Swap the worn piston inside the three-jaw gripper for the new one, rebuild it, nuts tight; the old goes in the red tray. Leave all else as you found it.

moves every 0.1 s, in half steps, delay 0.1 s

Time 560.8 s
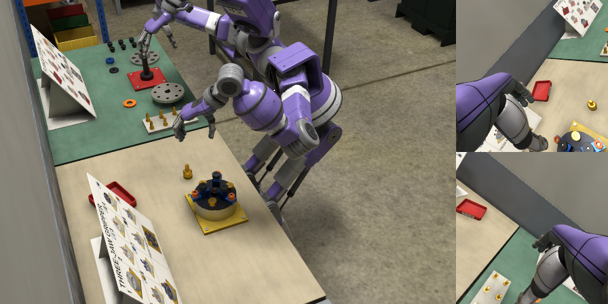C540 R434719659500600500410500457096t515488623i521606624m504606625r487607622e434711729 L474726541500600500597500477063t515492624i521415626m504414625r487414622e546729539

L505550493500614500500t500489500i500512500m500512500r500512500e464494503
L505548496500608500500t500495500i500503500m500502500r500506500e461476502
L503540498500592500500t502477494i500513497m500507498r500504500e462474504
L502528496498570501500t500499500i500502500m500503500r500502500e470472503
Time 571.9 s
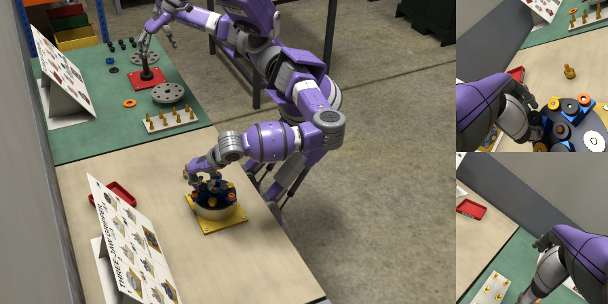C540 R434719659500600500410500457096t515488623i521606624m504606625r487607622e434711729 L475771537501600500588499453031t515476624i524430625m506430625r490460566e566722541

L498502501500620500500
L498502501502620499500e381488504
L498500501502624499500
L500500500499622498500e388486519
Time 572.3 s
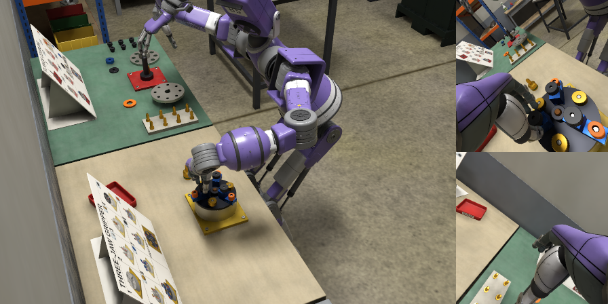C540 R434719659500600500410500457096t515488623i521606624m504606625r487607622e434711729 L475771537499600500523500403031t515476624i524430625m506430625r490460566e544719540

L501500502498622497500
L500500500498622497500e420482527
L500502500498622497500e437468527
L502504499496620498500e460462521
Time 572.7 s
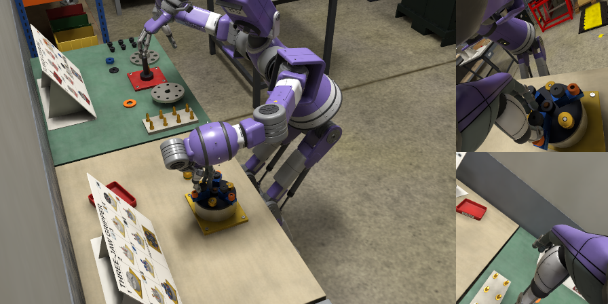C540 R434719659500600500410500457096t515488623i521606624m504606625r487607622e434711729 L475771537499600501441500419031t515476624i524430625m506430625r490460566e524717544

L502504499497594500500
L502504499499546498500
hold
hold
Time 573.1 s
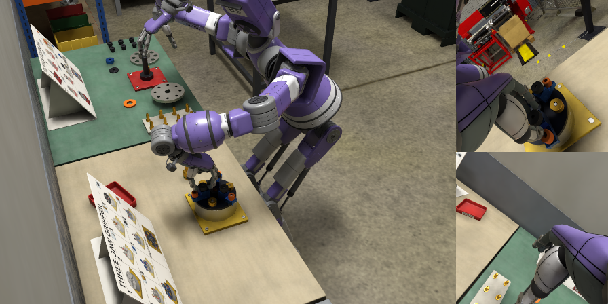C540 R434719659500600500410500457096t515488623i521606624m504606625r487607622e434711729 L475772537500600501405500469031t515476624i524430625m506430625r490460566e520712546

Lt500499500m500501500
L500500500500498500500t500495500i500505500m500505500
L500500500500496500500t500495500m500505500
L500500500500494500500t500495500i499505500m500505500
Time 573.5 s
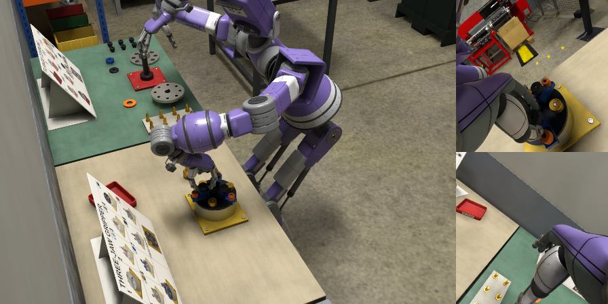C540 R434719659500600500410500457096t515488623i521606624m504606625r487607622e434711729 L475772537500600500405500468026t515474625i524433625m506433625r490460566e519712546

L500500500500490500500t500500499i499505500m500505500
L500500500500486500500t500501500i500505500m500505500
L500500500500476500500t501492498i500503499m500503498
L500500500500442500500t502477493i499508497m500508495r500499498e508502497
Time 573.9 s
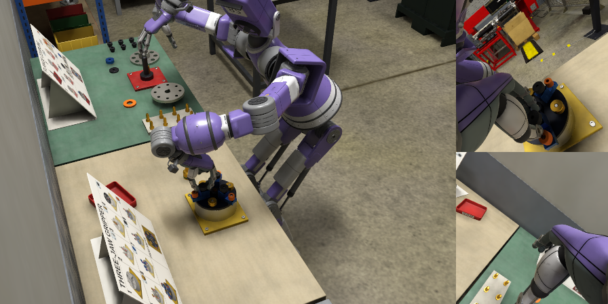C540 R434719659500600500410500457096t515488623i521606624m504606625r487607622e434711729 L475772537500600500408500461022t515474624i524437626m506437626r490460566e519713546

L499500498500404500500t504465486i497513495m499514493r500500497
L500498497500382500500t505464484i497516494m499516492
L502498499500378500500t505465485i497517494m499517492r500500497e567504478
L501498502500380500500t505466485r500500497
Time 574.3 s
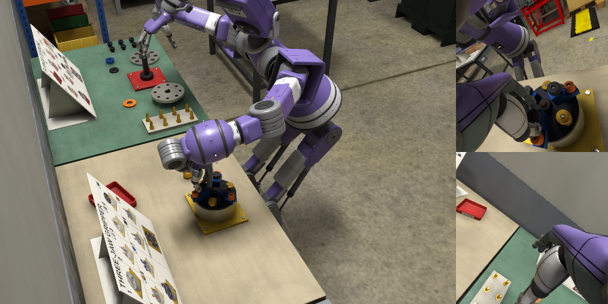C540 R434719659500600500410500457096t515488623i521606624m504606625r487607622e434711729 L475772537500600500453500412018t514470624i524437625m506437625r490460563e524715544

L501498502500380500500i497517493
L500498500501378502500t506466485r500500497
L502498499500378503500
L500498500500378503500
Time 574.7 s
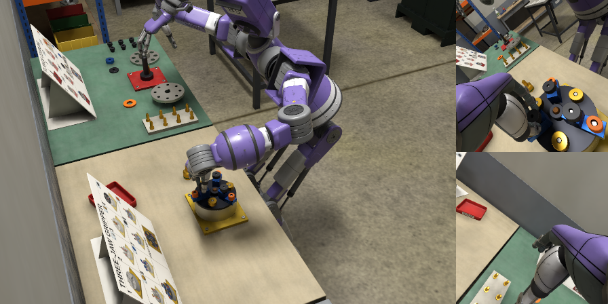C540 R434719659500600500410500457096t515488623i521606624m504606625r487607622e434711729 L475772537501600500537499407018t514470624i524437625m505437625r490460559e544716540

L501498502500380503500r500499498
L501500502500388503500
L500500503500396503500
L498498501498402501500r500499499
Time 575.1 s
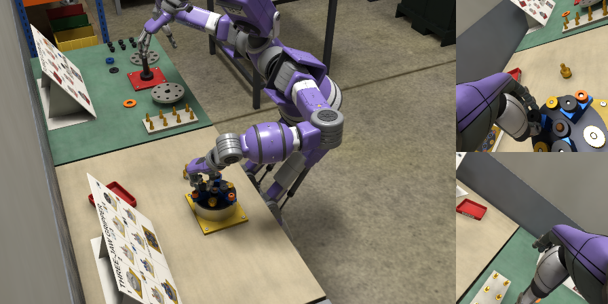C540 R434719659500600500410500457096t515488623i521606624m504606625r487607622e434711729 L475772537501600500593499463018t514470624i524436625m505437625r490459557e566722541

L498498501498402501500
L500498500498402501500
L500500500501400502500r500499499
L498500501500400500500
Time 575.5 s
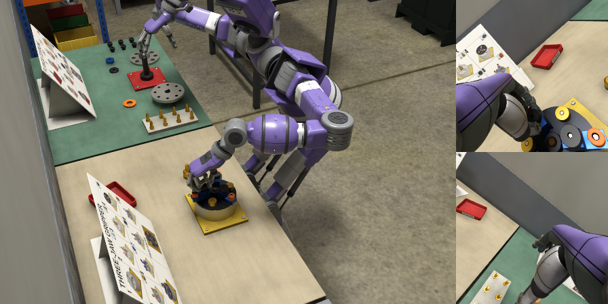C540 R434719659500600500410500457096t515488623i521606624m504606625r487607622e434711729 L475772537500600500595500532018t514470624i524436625m505437625r490458556e574725543

L498498501500394500500
L498498501500386500500
L497498500500378500500
L498500501499378498500e378456494
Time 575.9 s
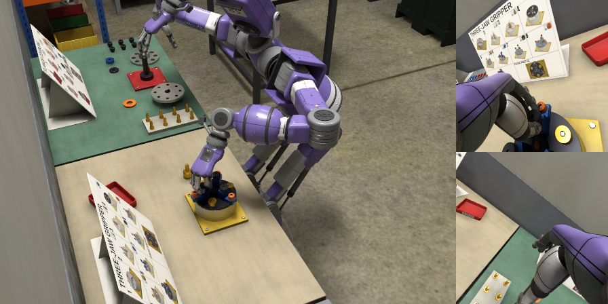C540 R434719659500600500410500457096t515488623i521606624m504606625r487607622e434711729 L475772537499600501545499589018t514470624i523436625m505437625r490457556e563721541

L500500500498378497500
L500500500498378497500e382468511
L498500501500408497500
L498500501500454497500
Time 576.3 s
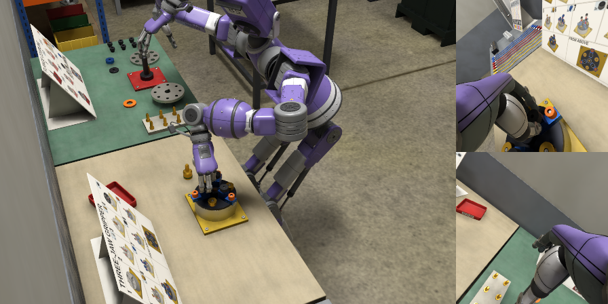C540 R434719659500600500410500457096t515488623i521606624m504606625r487607622e434711729 L475772537499600500463500593018t514470624i523437625m505437625r490457556e540714541

hold
hold
L500500500t506468486m500515493
L500500500500504500500t503484495i499508497m500508497
L500498500500508500500t500501500i500499500m500501500e506492501
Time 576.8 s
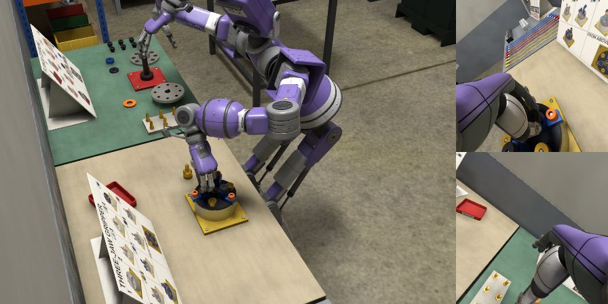C540 R434719659500600500410500457096t515488623i521606624m504606625r487607622e434711729 L475772537500600500453500588018t514470624i523437625m505437625r490457556e535713541

L500496500500518500500m500499500
L499496498500532500500t499501500i500498500m500498500
L499498498500566500500t500501500i500498500m500498500
L500498497500600500500t500502500i500497500m500497500
